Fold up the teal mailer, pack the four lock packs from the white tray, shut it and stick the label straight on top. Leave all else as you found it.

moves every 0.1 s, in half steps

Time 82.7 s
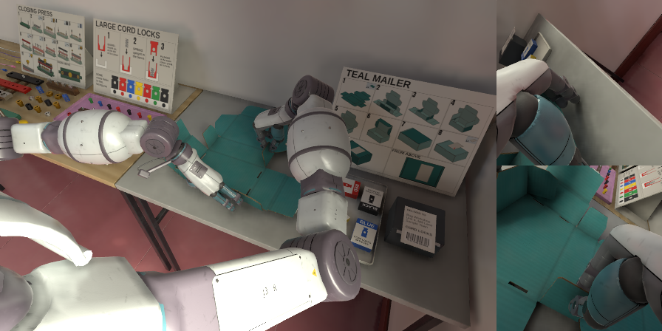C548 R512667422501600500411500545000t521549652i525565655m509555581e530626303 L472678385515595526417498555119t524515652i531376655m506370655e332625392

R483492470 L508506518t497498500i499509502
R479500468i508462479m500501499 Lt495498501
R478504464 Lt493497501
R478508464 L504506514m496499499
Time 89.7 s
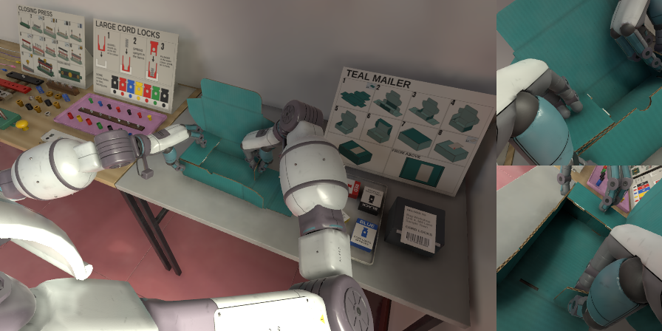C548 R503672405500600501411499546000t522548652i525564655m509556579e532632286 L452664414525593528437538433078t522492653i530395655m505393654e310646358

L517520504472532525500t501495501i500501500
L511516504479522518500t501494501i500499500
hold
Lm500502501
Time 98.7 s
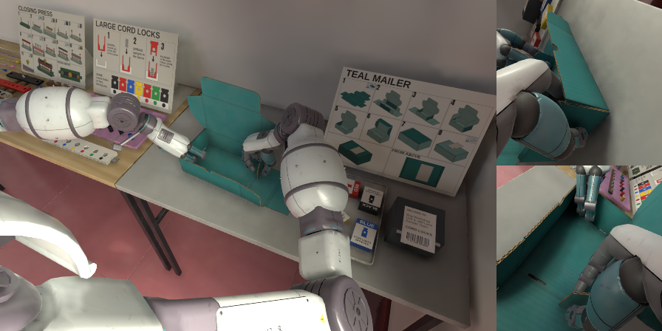C548 R503675405499600501411499545012t522534652i524579654m509554583e532633286 L445675423518589543410497543011t522444650i529420654m506405652e304608393

Rt500491501i499510501m500501512
Rt500496501i499506501
Rm499502510
Rt500501500m499502511
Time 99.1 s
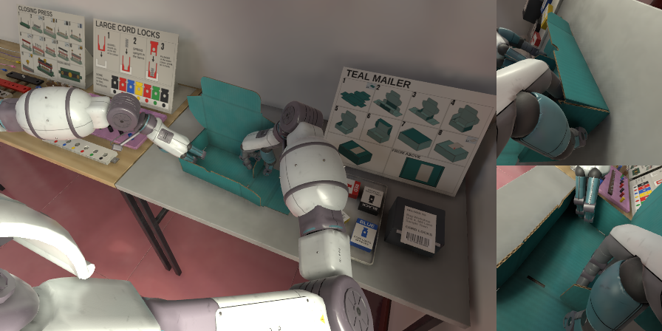C548 R503673405500600501411499545021t521528653i522587655m509554590e532632286 L445675423518589543410497543011t521443650i529420654m506405652e304608393

R501492497m499503511 Lt505473487i500527490
R499458492m499503510
R494426492497502499500
R490402491498506501500m500498499 Lt504473487i499529489m500501500
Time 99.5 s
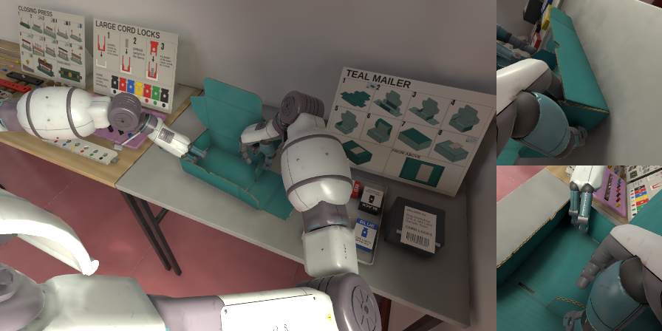C548 R502663404501600500411500546022t521529653i522587655m508556601e534630286 L446675423519588543410498544009t521442650i530419655m506405652e304608393

R482420493496518502500m501497496
R471446499493536503500m501497495 Li500530488m500502500
R466472506491548504500m500499497
R465484511491554504500m500500497
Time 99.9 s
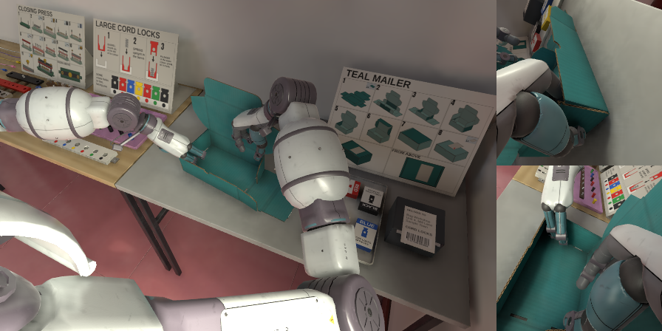C548 R496652404498600496426502567020t521529653i522587655m509553596e535629286 L446675423519588543410498544008t520441650i529419655m506407652e304608393

R475492507495542502500
Rm500500498
Rm500501498
R501502502501500502500
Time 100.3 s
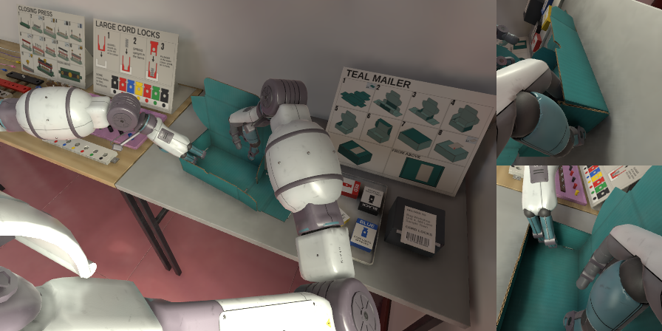C548 R494651404497600494436503577021t521529653i522587655m509554594e534631285 L446675423519588543410498544008t520441650i529419655m506407652e304608393

R501502502
Rt501500500i500501500 Lt506474488i500531488
Rt522510500i500517500m499500509
Rt551532490i499544494m498516541
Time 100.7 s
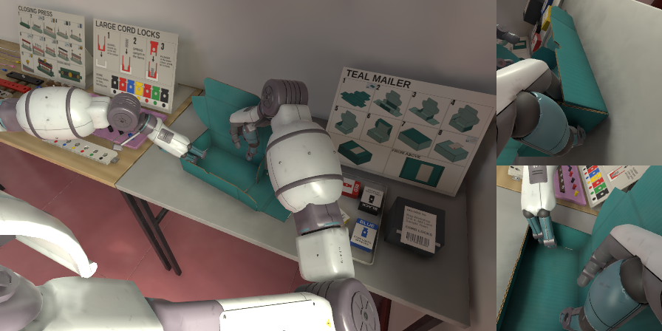C548 R494651405496600494436502577021t536535654i522598655m508554600e534631285 L446675423519588543410498544008t519441651i526419655m506407652e304608393

Rt561555471i509571478m496570560
Rt540570452i514567468m498622527
Rt503567447i511542472m500613486
Rt483544466i507517484
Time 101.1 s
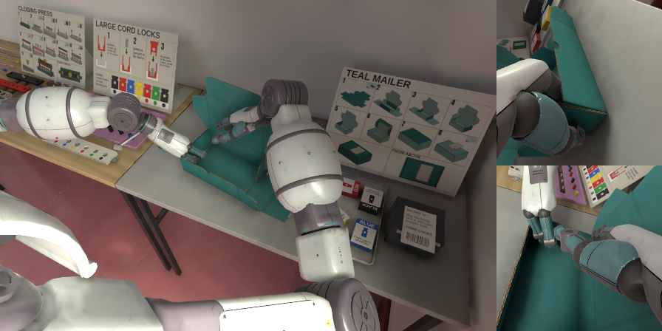C548 R494651404496600494436502577041t586616599i534674623m507679636e534631285 L446675423519588543410498544008t518441651i526419655m506407652e304608393

Rt496515485i503504495m501518486
Rt499504496i501489509m499499500
R500500500t503497502i498461519m499473516
Rt501496505i497439512m499442517
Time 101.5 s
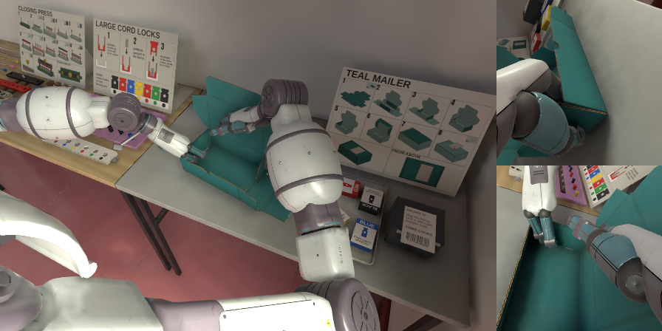C548 R494651404496600494436502577024t582624592i536659633m507677636e534631285 L446675423519589543410498544008t518441651i526419655m506407652e304608393

Rt502496504i498443497m499436505
Rt500498503i499469492m500451492
Rt500498502i499489496
Rt501498502i500496498m500491496
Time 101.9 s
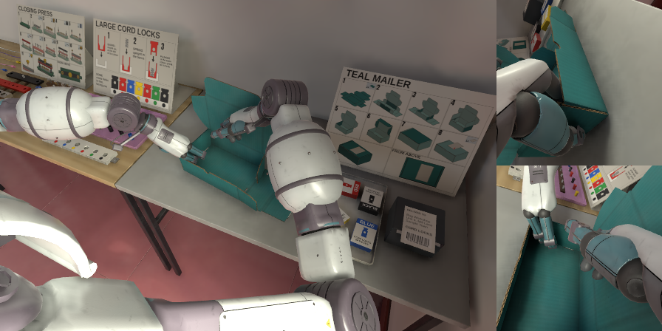C548 R494651404496600494436502577000t582619598i533603632m507607638e534631285 L446675423519588543410498544008t518441651i526419655m506407652e304608393

Rt501498501
R493504503503500501500i500491496m500491496
R465514520510504509500i499484491m500482491 Lt508475488i503532487
R437524536520506515500i499485491m500483490
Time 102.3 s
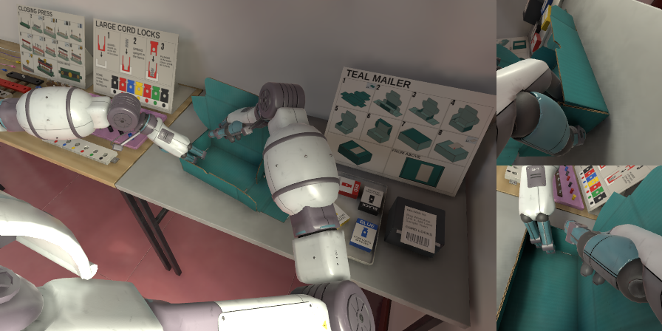C548 R489653407492600499437496578000t583618598i533589624m507592631e532633284 L446675423519588543410498544008t521442651i530419655m506407652e304608393

R422530545523508518500i500496498m500495497
R420530551522508516500t498501500i500496497m500495497 Lt505472487i498534487m500502500
R421530554517506514500t500501500i500498498m500498499
R423528558511504510500t501500500
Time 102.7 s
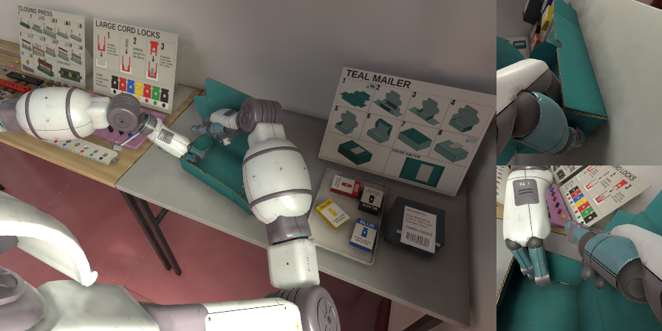C548 R473659418482598512442479579000t583618599i533583620m507586627e521642286 L445675423519588543410498544008t516443651i523421655m506409652e304608393

R424526562505502507500t501499500 Lt512473488i506530488
R431526561 Lt511479492i506526491m500497501
R453536542 L500500500t509486495i504522492m500494501
R477544521 L500500500501500502500t505484494i500523492m500496501
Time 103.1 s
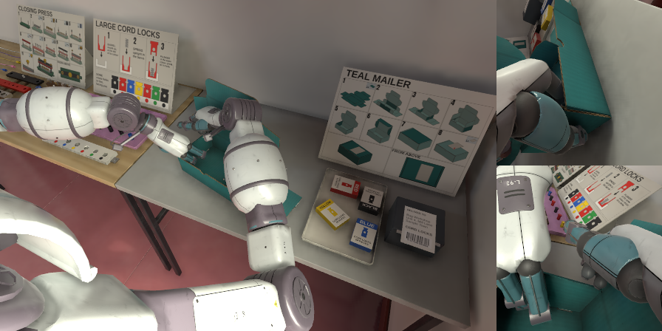C548 R461665428480597513443478579000t584617598i532583620m507586627e512645295 L445675423519588543410498544011t520444652i529421655m506405653e304608393

R495540504 L501500497502500505500t505480492i499525490m500499500
R500528500 L503500497505500507500t506476489i500528489m500503499
R502522499 L504500498506500508500t506472487i500530488m500504499
R501530497498500501500 L504504498506500508500t507468484i500532486m500504499
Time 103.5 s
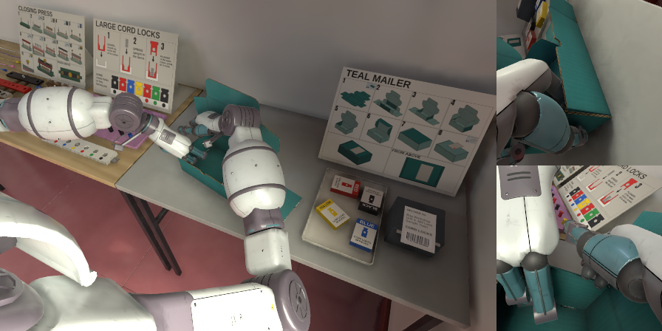C548 R461669429480597515443476579000t584617598i532583620m507586624e510647294 L446675423514588546410492543009t521444652i530422655m506407652e306608394

R502536499
R504540498m500500504 Lt507467484i501533486m500503500
R504546498m500499506 Lt511467485m500502500
R504550498m500499507
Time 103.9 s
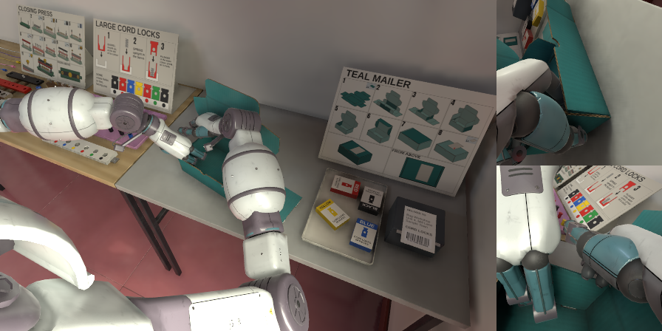C548 R461670429479596518443473578000t584617598i532583620m507586622e509648293 L446675423513587547410491543008t520444653i529421655m506411652e307609394

Rm500499508
Rm500499509
Rm500499510
Rm499499511
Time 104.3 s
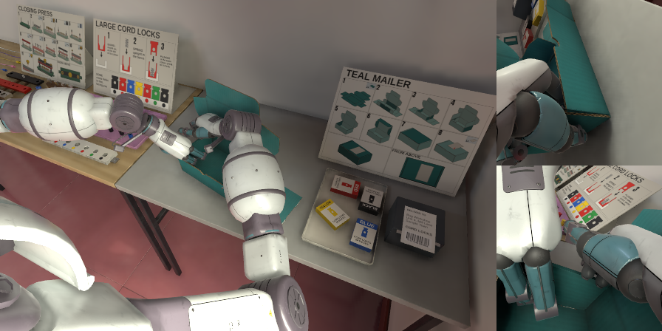C548 R461670429479596519444472578000t584617598i532583620m507585622e509648293 L445676423513587547410491543007t520443652i530421656m506411652e307609394

Rm499499512
Rm499500513 Lt508470486i499531488
R504550498 L501500502t504485494i500516495
R504556498m500501512 L499502503t501500500i501501500
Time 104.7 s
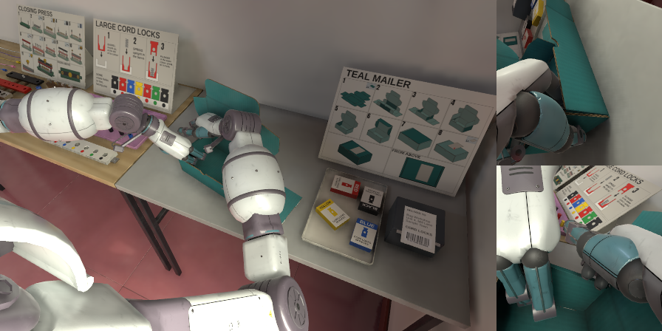C548 R461670429479596519444472578000t584617598i532583620m507584625e509648292 L445676423513587547410491543008t518443652i529419656m506411652e307609394

R504562498 L500502504i501501500m500501500
R504564498m500502511 L500504504t501499500i500502500m500502500
R503568497 Lm500503500
R504570498m499502511 Lm500503500
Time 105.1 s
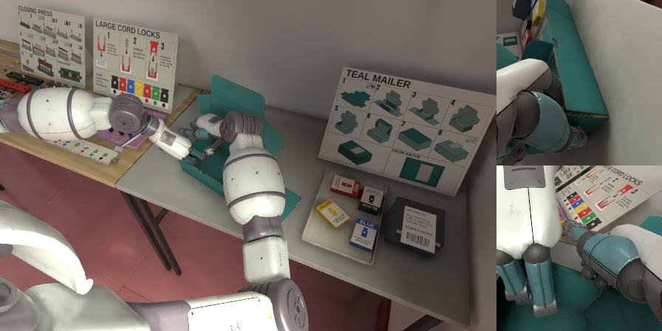C548 R461670429478595521444470577000t584617598i532583620m507585625e509648292 L445675423513587547410490543009t518445653i529418657m506413652e307609394

R504570498 Lt501497499i501503499m500503500
R502570499 Lt502496499i501504499m500503500
hold
Rm499500511 Lt502496499i500505499m500502500
Lt502495499
Li500505498m500502499
Rm500499511 Lt502494498i500506498
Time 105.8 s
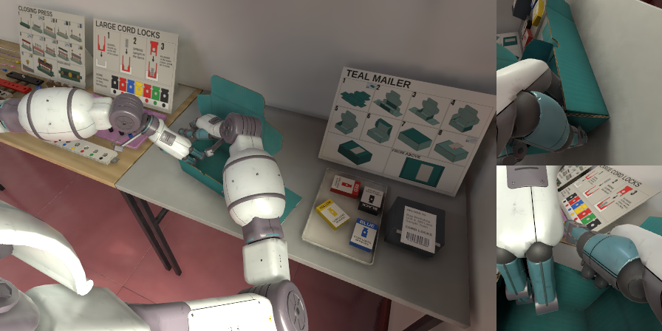C548 R461670429478595522444469577000t584617598i532583620m507586625e509649291 L445675423513587547410490543007t519445653i530419656m506416652e307609394

Lm500503499
hold
R502564499 Lt504493497i500511497m500499502
R501540497 Lt505480491i499519494m500503500
R501514497 Lt507467483i499527490m500508498
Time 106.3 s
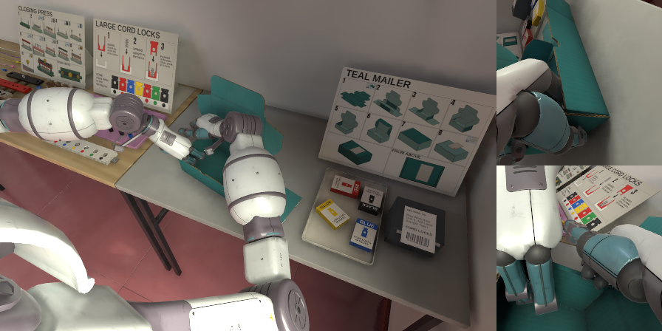C548 R461669429479596520444471577000t584617598i532583620m507585629e509649291 L445676423513587547410491543005t519444652i530420655m506416653e307609394

R499490498 Lt507464482i499529489m500510497
R503470497m499499506 L497504503t507465482
R514450487m500501504e516482511 L493504499501494502500i499528489
R533438475m500500495 L490504491501488502500
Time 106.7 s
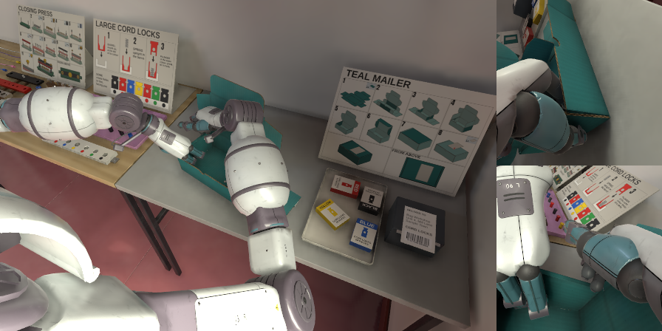C548 R463661427480597515443476579000t584617598i532583620m506585636e512646294 L445676423512588547409491541004t519443652i531421655m506417653e306609394

R554450454m501501491 L487506486500484500500
R574460444 L488506488500484500500t506471486i499523491m500506498
R585468439 L488508488501484502500t505476489i499520493m500505498
R585470439i500506505m500508504 L491506489501486502500t503483493i499514496m500504499
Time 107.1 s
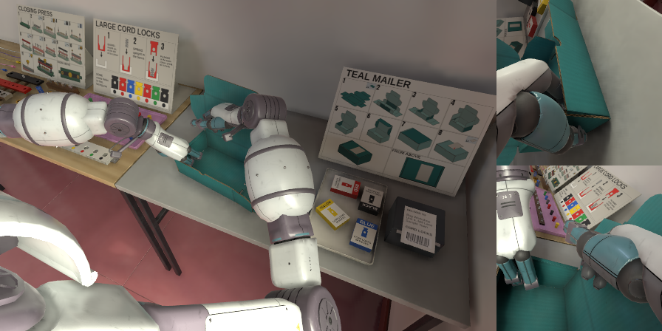C548 R478652416480597514443477579000t584617598i532584620m507586628e521642286 L442675421507588548405491531005t519444652i531421655m506416653e304611391

R578474433497494497500i501515507m500518508 L493506494501490502500t501495498i499504499m500501500e498504495
R569480424495486493500i501514507m500517508 Lt500499500i500499500m500500501
R559490415493476490500i500510505m500511505 Lt501500500m500499500
R550504406492466486500i500504503 Li500499500
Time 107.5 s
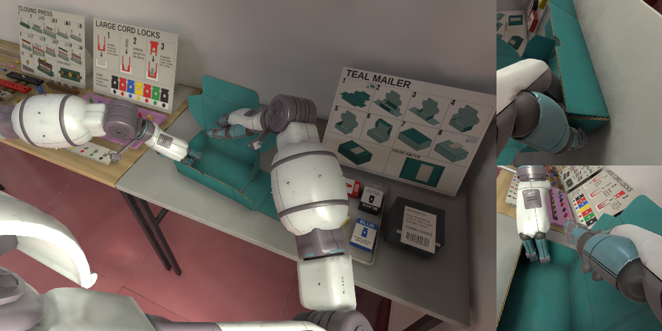C548 R491648400484598510433482572000t584617598i533600629m507604637e532636274 L441676421506587548405491528009t519447653i531420655m506415653e303611390

R537512401492458482500 Lt501500500i500499500m500499500
R529516398491454480500 Lt501502499i500497500m500496500
R525518397489452479500 Lt501510499i500494499m500491500
R523518407489456481500e530470465 Lt502520499i500491499m500489501
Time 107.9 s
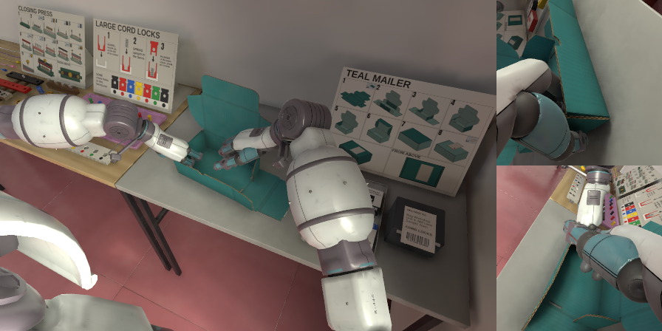C548 R498650379497600503413496548000t584617598i533600630m507605638e542627264 L441676421505587548405490528021t520452652i531415655m506408653e303612390

R514512442493472488500 Lt502523501i499491500m500488501
R503508477 Lt501518501i499492500m500490501
Lm500494500
Li500498500m500499500
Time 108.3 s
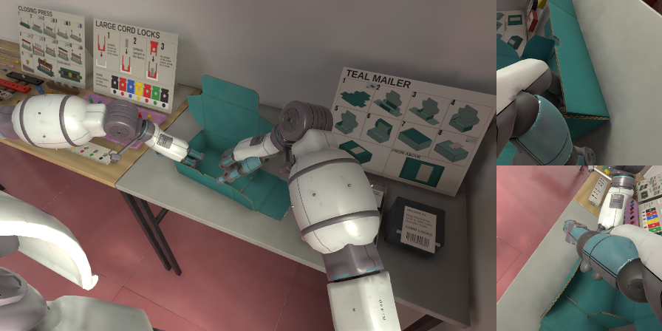C548 R500651374500600501409500541000t584617598i533600630m507605638e544625261 L441676421505587548405490528052t521473653i530406655m506397654e303612390

R500504500 L499504498i500501500
Li500502500m500502500
Lm500503500
R499506498 L498504496i500502500m500503500
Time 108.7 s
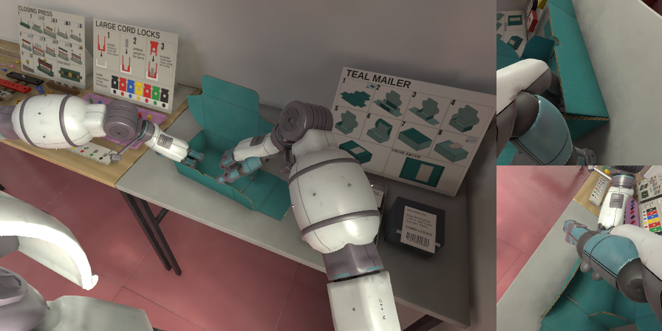C548 R500651374500600500409500541000t584617598i533600630m507605638e544625261 L441676420505587548405490528051t521474653i530407655m506400654e303612390

L498504496m500503500
L498504496m500503500
Li501501500m500503500
Lm500503500
Li501500500
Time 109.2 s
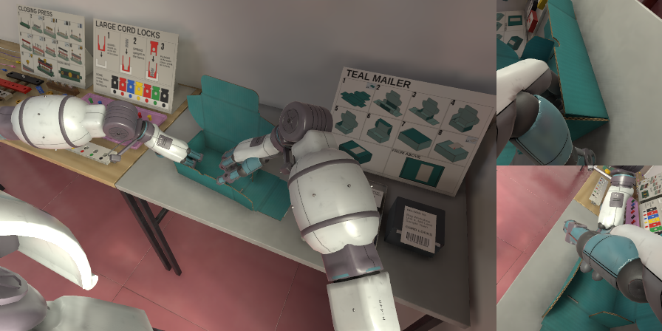C548 R500652374500600500409500541000t584617598i533600630m507605638e544625261 L441676420506587548404491528048t521474653i530409655m506404654e303612390

Rt499501500i500502501 Lm500502500
Rt498503499i501517508m500508505 Lm500503500
Rt494506496i502541510m499534511 Li501499500m500503500
Rt492507495i503559497m499562502 Lm500503500
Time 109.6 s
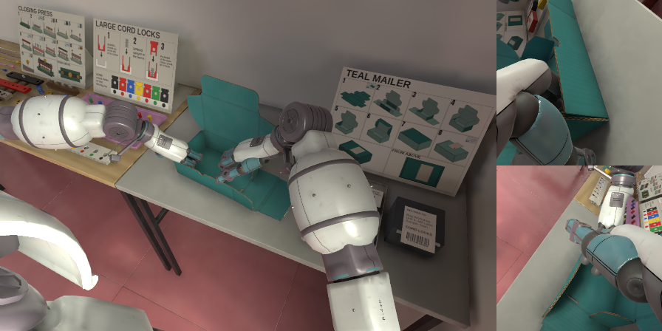C548 R500652374500600500409500541000t580622596i535633641m507630648e544625261 L441676420506587548404491528046t521474653i530408654m506408654e303612390

Rt491508495i503553482m499562489 Lm500502500
Ri502527485m500539484
Ri501511491m500518487
Rt500500501i499501500
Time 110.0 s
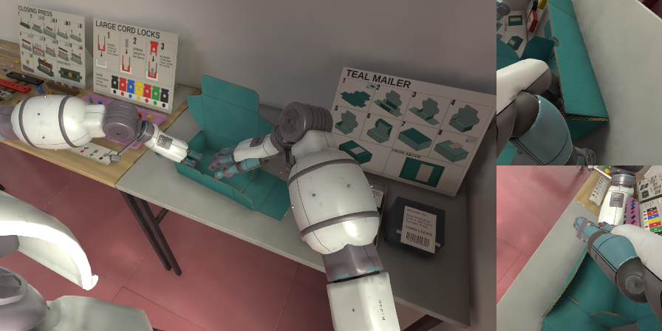C548 R500652374500600500409500541030t573628592i537673623m506684631e544625261 L441676420506587548404491528045t521474653i530408654m506409654e303612390

Rt501493506i493480518m499484511 Li500499500
Rt498478513i488441534m499431524
Rt485463515i490404528m501384492 Li500498500
Rt464454507i496416511m503398451
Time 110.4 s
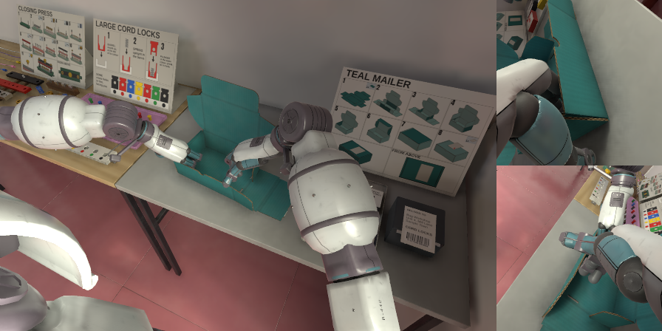C548 R500652374500600500409500541000t577605609i524596659m507582641e544625261 L441676420506588548404491528045t521474653i530408654m506409654e303612390

Rt454453494i501451498m502448446
Rt456452494i501483497 Li501498501
Rt453450493m501497491
Rt457452490m500500494
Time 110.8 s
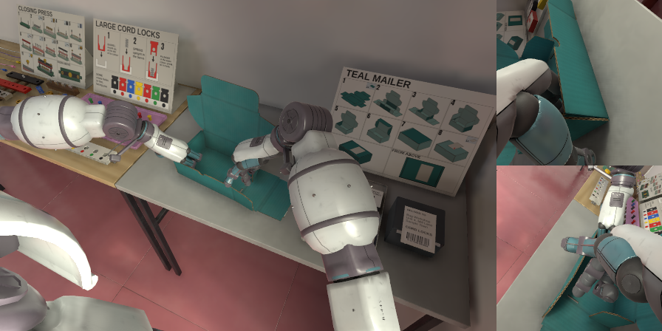C548 R500652374500600500409500541000t572603614i524573657m509554597e544625261 L441676420506588548404491528045t521474653i530408655m506409654e303612390

Rt459453487 L505502498
Rt459453488 L514496492
Rt460455489m500500499 L519492488
Rt459453488 L514492492
